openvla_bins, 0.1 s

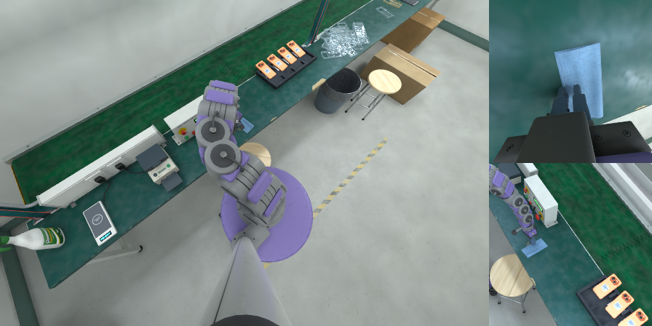R -38 -261 1098, 23 11 97, 63 -78 -6, 13. Camera 1697, 0 -36 -93

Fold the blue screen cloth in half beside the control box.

128 128 128 128 128 128 55
